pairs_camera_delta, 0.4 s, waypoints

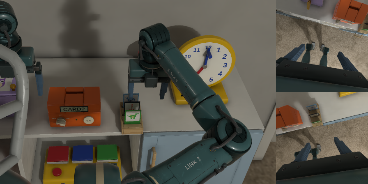R 24 7 1052, -8 67 74, 99 -1 11, 79. L -311 -4 939, -6 75 66, 99 -2 11, 110. Camera 929, 6 -75 -66

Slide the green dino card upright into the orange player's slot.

R: position x=-33 y=+11 z=+103 rotation rx=+7.1 ry=+0.0 rz=+0.6 grip=-1 | L: position x=+0 y=+0 z=+0
